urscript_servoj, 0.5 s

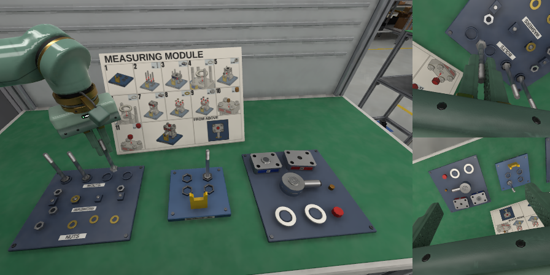R joints 161 26 -94 88 -92 146 -167, 330 -111 451, 0 0 -100, 0 100 0, 110. L joints 120 48 -105 104 -111 105 -124, 498 240 123, 0 1 -100, -57 82 0, 9. Torso joints 265. Base. Camera 181 0 439, 75 0 -67, 0 -100 0
servoj([2.8177, 0.4478, -1.6469, 1.5303, -1.6121, 2.5487, -2.9178]) # right
rq_move(0) # right
servoj([2.0938, 0.8418, -1.8342, 1.8229, -1.9386, 1.8282, -2.1628]) # left
rq_move(234) # left
set_torso([0.265])
set_base([0.000, 0.000, 0.0000])

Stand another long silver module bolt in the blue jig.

servoj([2.0385, 0.6036, -1.7467, 1.8257, -1.9180, 1.8094, -1.9045]) # left
rq_move(255) # left
set_base([0.000, 0.000, 0.0002])
